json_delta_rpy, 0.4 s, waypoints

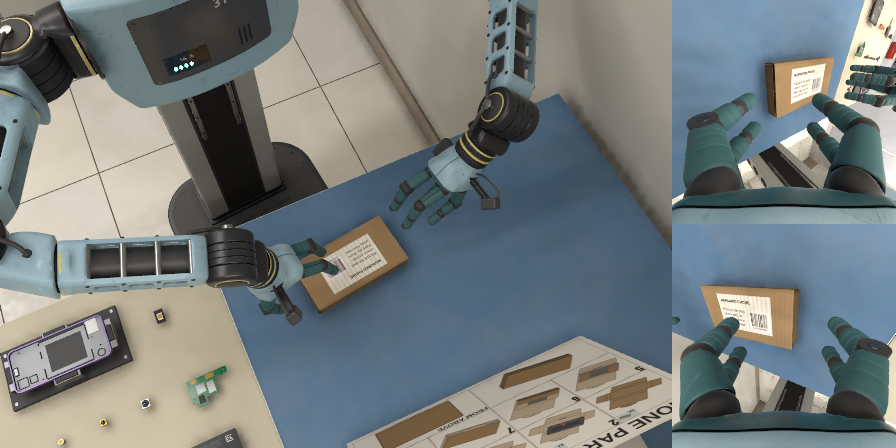R 432 -35 880, 0 37 -93, 3 -93 -37, 91, tips 19 -54 131, 19 53 131, -19 53 131, -19 -53 131. L 425 187 891, 3 -66 -75, 2 -75 66, 56, tips 19 37 131, 19 -36 131, -19 -36 132, -19 36 131. Base. Camera 777 -121 1868, -37 17 -91, 48 87 -3

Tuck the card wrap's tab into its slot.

{"right": {"position": {"x": -5.3, "y": -37.2, "z": 61.6}, "rotation": {"roll": -0.1, "pitch": 0.4, "yaw": 0.1}, "grip": 1.00, "thumb": {"thumb_x": 0.0, "thumb_y": -9.6, "thumb_z": 0.0}, "index": {"index_x": 0.0, "index_y": 10.8, "index_z": 0.0}, "middle": {"middle_x": 0.0, "middle_y": 10.8, "middle_z": 0.0}, "ring": {"ring_x": 0.0, "ring_y": -11.0, "ring_z": 0.1}}, "left": {"position": {"x": -7.5, "y": 21.0, "z": 60.4}, "rotation": {"roll": -0.2, "pitch": 0.3, "yaw": -0.3}, "grip": 0.94, "thumb": {"thumb_x": 0.0, "thumb_y": 28.6, "thumb_z": 0.1}, "index": {"index_x": 0.0, "index_y": -30.0, "index_z": 0.1}, "middle": {"middle_x": 0.0, "middle_y": -29.9, "middle_z": -0.6}, "ring": {"ring_x": 0.0, "ring_y": 29.8, "ring_z": 0.1}}, "base": {"forward": -0.1, "left": -0.6, "turn_left": 0.0}}
